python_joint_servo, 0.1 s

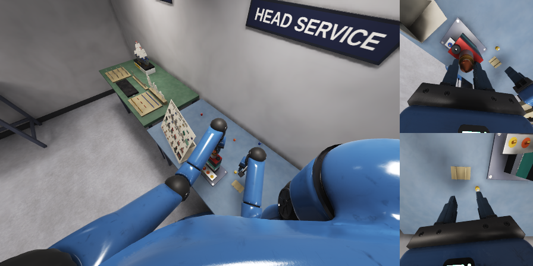R joints 29 -12 118 0 -106 21, 320 -350 954, 0 0 -100, 77 64 0, 46. L joints -47 37 69 0 -105 -163, 463 -197 1047, 0 0 -100, -50 -87 0, 36. Torso joints 827. Base. Camera 102 -18 1745, 58 -14 -80, -24 -97 0
right.servo_j([0.510, -0.213, 2.052, 0.002, -1.841, 0.368])
right.gripper.move(0.046)
left.servo_j([-0.823, 0.639, 1.197, 0.002, -1.833, -2.844])
left.gripper.move(0.036)
torso.move(0.827)
base.move(0.000, 0.000, 0.000)

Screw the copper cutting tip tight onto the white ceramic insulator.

left.gripper.move(0.042)
